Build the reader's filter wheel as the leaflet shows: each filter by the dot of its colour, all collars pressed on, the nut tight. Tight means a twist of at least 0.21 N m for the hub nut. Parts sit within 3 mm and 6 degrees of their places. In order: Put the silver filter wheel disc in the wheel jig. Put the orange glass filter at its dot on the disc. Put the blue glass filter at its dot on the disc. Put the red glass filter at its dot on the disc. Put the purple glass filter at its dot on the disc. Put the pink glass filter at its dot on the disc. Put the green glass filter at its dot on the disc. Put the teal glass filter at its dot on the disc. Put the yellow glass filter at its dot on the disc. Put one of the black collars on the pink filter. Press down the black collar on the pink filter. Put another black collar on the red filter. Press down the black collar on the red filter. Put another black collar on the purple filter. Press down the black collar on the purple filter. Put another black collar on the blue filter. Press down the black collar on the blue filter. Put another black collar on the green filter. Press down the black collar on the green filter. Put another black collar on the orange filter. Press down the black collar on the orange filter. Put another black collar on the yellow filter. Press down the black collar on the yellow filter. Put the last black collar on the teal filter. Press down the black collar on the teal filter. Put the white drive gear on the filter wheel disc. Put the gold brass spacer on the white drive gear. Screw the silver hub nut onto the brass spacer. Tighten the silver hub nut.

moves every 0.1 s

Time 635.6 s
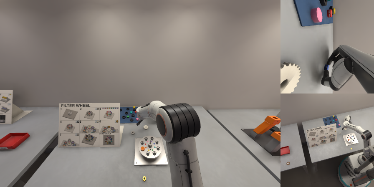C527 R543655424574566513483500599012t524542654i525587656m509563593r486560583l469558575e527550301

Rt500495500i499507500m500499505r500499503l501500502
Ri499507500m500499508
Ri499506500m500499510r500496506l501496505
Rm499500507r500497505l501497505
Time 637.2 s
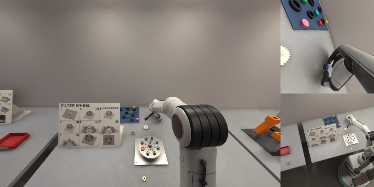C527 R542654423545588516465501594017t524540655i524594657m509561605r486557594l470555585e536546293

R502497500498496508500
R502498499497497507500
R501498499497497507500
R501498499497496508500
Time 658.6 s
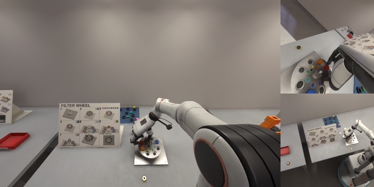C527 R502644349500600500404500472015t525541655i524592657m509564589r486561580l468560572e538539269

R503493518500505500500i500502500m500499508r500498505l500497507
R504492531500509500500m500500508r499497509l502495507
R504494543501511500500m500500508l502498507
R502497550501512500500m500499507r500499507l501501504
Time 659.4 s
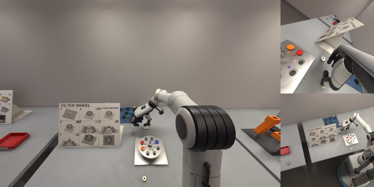C527 R501642385500600498400500500017t525540655i524594657m509561605r486557593l469556584e538546293

R481504539502504500500
R476505534
R471506531503500501500
R467506526503498501500
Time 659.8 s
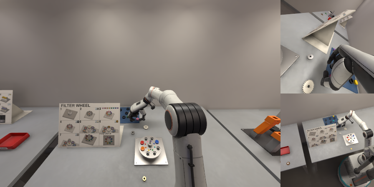C527 R491645401501600498400501504017t525540655i524594657m509561605r486557594l470555584e534553306

R463506521502495501500
R458506517502493501500
R454506513502491501500
R450505508501489501500
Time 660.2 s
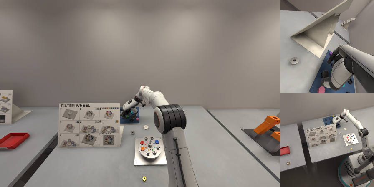C527 R472648409500600499400500493017t525540655i524594657m509561605r486557594l470555584e526563318

R449505504501487501500
R448504501501486501500
R453503498501487501500
R463502497501490501500
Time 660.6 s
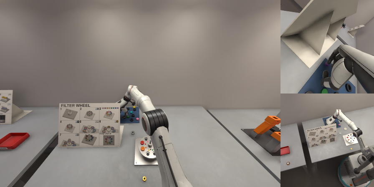C527 R453650410501600499403501476017t525540655i524594657m509561605r486557594l470555584e515577327

R477501497501493501500
R490499498
hold
R501499499
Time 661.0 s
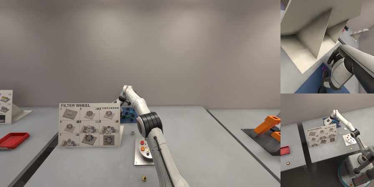C527 R444650409500600500406500467017t525540655i524594657m509561605r486557594l470555584e511582329

hold
hold
hold
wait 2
R501501500
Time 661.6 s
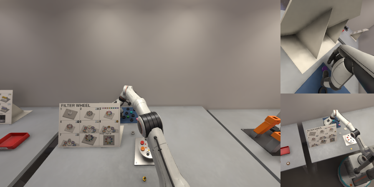C527 R444651409500600500405500467017t525540655i524594657m509561605r486557594l470555584e512582329

R501504500
R501507500
R501507499
R501506499
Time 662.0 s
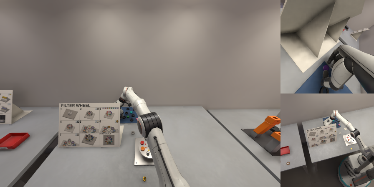C527 R444654409500600500405500467017t525540655i524594657m509561605r486557594l470555584e512583329

R501505499
R501504499
hold
hold
R501499499t500503500i500497500
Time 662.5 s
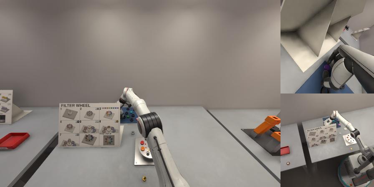C527 R444656409500600500405500467017t525540655i524594657m509561605r486557594l470555584e512583329

Rt500505500i501494500
hold
Ri501494500
Rt499502500i500494500
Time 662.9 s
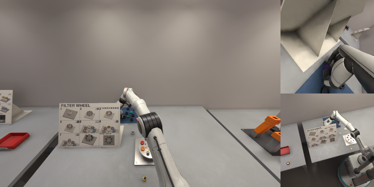C527 R444656410500600500405500467009t525544655i525588657m509561605r486557594l470555584e512583329

Rt500498499i500498499
Rt500501498i500497497m500500498r500500497l500500498
Rt501503498m500500495r500500496l501500496
Rr500500496l501501496
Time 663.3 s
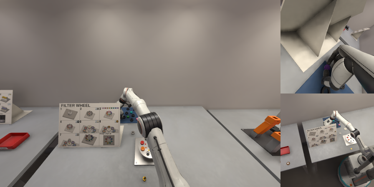C527 R444656410500600500405500467009t525543654i525586656m509561601r486557591l470555582e512583329

R501497499t500505499i500496499m500500495r500500496l501501496
R501494499i501496499m500500495r500500496l501501496
R501491499r500501496
R501490499i501495499m500500496r500501496l500501497
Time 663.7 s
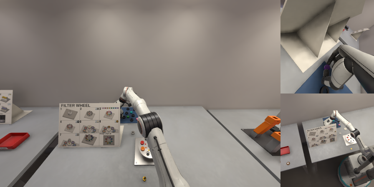C527 R444653409500600500405500467008t524544654i525586656m509561596r486557586l470557577e512583329

R501491499m500500496r500501496l500501497
R500492499
R500494499m500501496r499501497l500501497
hold
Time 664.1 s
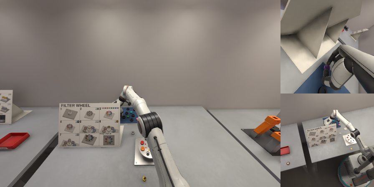C527 R444651410500600500405500467008t524544654i525586657m509562591r486558582l470558574e512583329

Rm500502498r499502498l500501498
hold
R503498499
R510498501t501504499m500501499r500502498
R519497503500501500500
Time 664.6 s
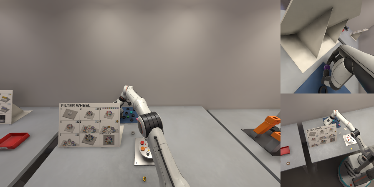C527 R445651410500600500405500467009t524544654i525586657m509564590r486560580l469559572e512582329

R532496505500503500500
R544494506500504500500
R551493503500504500500
R551493498499505500500
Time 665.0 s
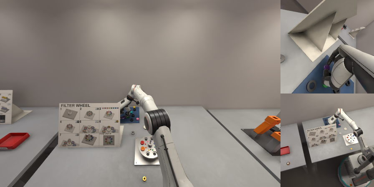C528 R462649412500600500404500472010t525544654i525586657m509564589r486561579l469559572e521575327

R550492492499505500500
R547492486500505499500
R544492480500505499500
R542492476499505499500
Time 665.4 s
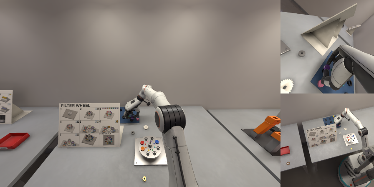C527 R481647409499600501402499479010t525544654i525586657m509564589r486561579l469559572e530563318

R538493472499505499500
R534493467499505499500
R532492463499504499500
R531492460499504499500
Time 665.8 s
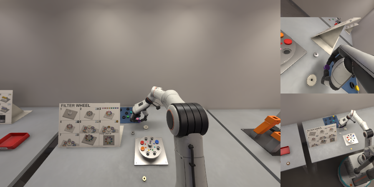C527 R499643394499600501401499488010t525544654i525586657m509564589r486561579l469559572e537551303

R528493457498505499500
R526494456498505499500
R524496455499505499500
R523497454499504499500
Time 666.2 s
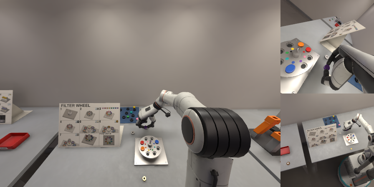C527 R509641378499600501400499495010t525544654i525586657m509564589r486561579l469559572e540542284

R521498456498504500500
R517499463498504500500
R512500473
R508500482498501499500
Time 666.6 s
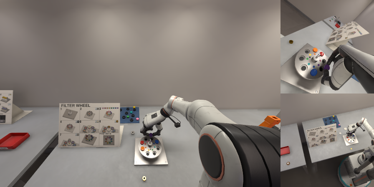C527 R518641360499600501400499502010t525544654i525586657m509564589r486561579l469559572e540539268

R504500491
hold
hold
hold
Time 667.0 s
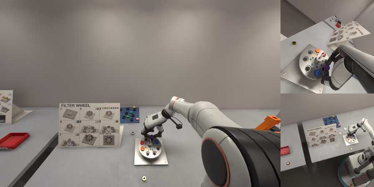C527 R519641358500600500400500502010t525544654i525585657m509564589r486561579l469559572e540539267

hold
hold
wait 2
R501501499501500500500
R501503499502500500500
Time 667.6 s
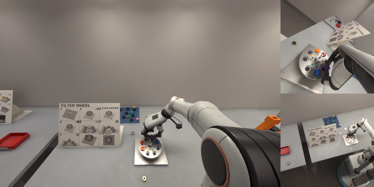C527 R519641358500600500400500502010t525544654i525585657m509564589r486561579l469559572e540539267

R501504499
R501505499
R500505500
R500505500t500503499i500497498
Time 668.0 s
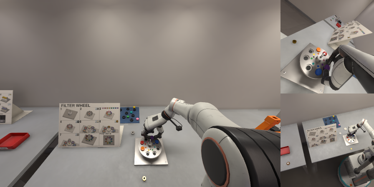C527 R519644358500600501400500502010t525544654i525585657m509564589r486561579l469559572e540539267

R500503499t500501500i500499500
R501501499t500499500i500501500
Rt500499500
Rt500498500i500502500
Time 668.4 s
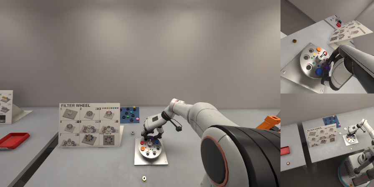C527 R519644358500600501400500502012t525542655i525586657m509564589r486561579l469559572e540539267

Rt500498499i500503500
Rt500497499i500504500
Rt500498500
Rt500501500i499503501
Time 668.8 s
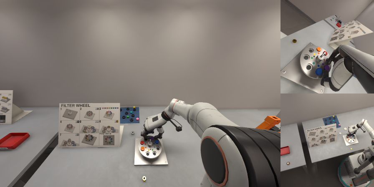C527 R519644358500600501400500502016t525540654i525589656m509564589r486561579l469559572e540539267

hold
R500499499
Rr501500500l499500500
hold
Ri500501501
hold
Rr499500500l501500500
R500500500
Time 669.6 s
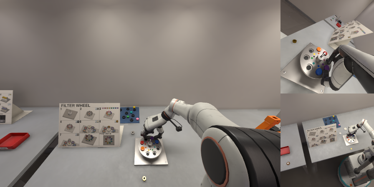C527 R519644357500600501400500502015t525541654i525590657m509564589r487561579l468559572e540539267

R499497503500501500500t500498500i500505500m500498505r499498503l502498503
R496492510500503500500i499506500m500499508r500497509l502496505
R491490520500505500500i499503500m500499508r500499507l500499506
R486491531500507500500i500499500m499500509r500499504l500499504
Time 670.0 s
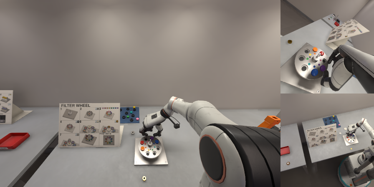C527 R518642361500600501400500505018t525540654i524595657m509563595r486558585l470556576e540539270

R482495540500509500500m499499508r500500503l500500503
R480499546501511500500i500499499m500499507l500501504
R478504549501512500500m500500503r499501504l500501504
R478507550501513500500m500500502r500500503l501500502
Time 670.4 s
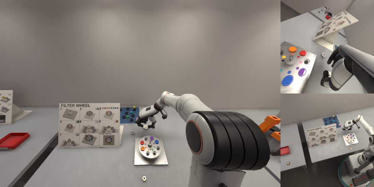C527 R510641379501600499402501520017t525539654i524594657m509562604r486558589l469556581e539542283

R478510550502513501500t499500501r500500503l501500502
R478512549503512501500i500499500r500499502l501499502
R479512546503511501500r500499502
R481511542502511501500
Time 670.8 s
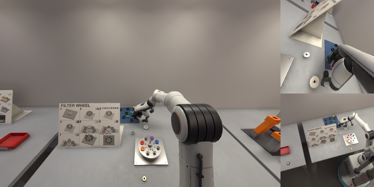C527 R498647403501600498408501539017t524539655i524594656m509562605r486558593l470556584e537548298

R485509534503509501500
R489507524503506501500
R495503513503504500500
hold
